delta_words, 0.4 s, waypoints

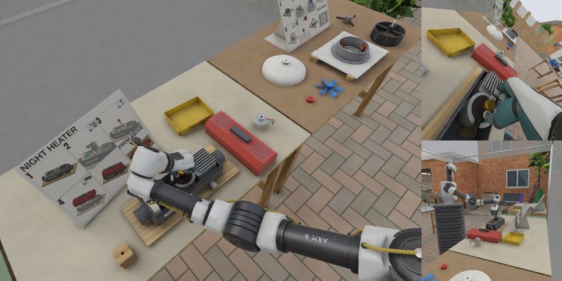R -112 795 461, 0 100 -1, 73 0 68, 14, tips 15 27 124, 15 68 126, 6 43 74, -10 40 66, -21 39 59. Base. Camera 931, -1 80 60, 100 1 0

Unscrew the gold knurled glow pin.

R right 1 ccw 1 close 14t501511497i501488497m500500498r500500498l500500498 B500500500
